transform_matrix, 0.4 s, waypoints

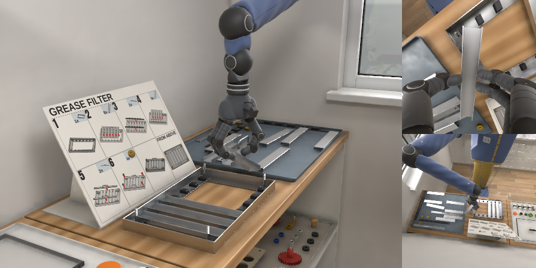R 642 -77 77, 0 0 -100, 51 86 0, 26, tips 0 -25 159, 15 24 160, -15 24 160. Base. Camera 56 973 488, 54 -80 -28, -83 -56 -1
matrix: -0.858 0.514 0.004 0.642 0.514 0.858 -0.002 -0.077 -0.005 0.000 -1.000 0.077; gripper: 0.026; thumb: 0.000 -0.025 0.159; index: 0.015 0.024 0.160; middle: -0.015 0.024 0.160
base: 0.000 0.000 0.000

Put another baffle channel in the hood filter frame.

matrix: -0.995 0.100 0.001 0.620 0.100 0.995 -0.001 0.014 -0.001 -0.001 -1.000 0.078; gripper: 0.011; thumb: 0.000 -0.011 0.152; index: 0.015 0.014 0.156; middle: -0.015 0.013 0.156
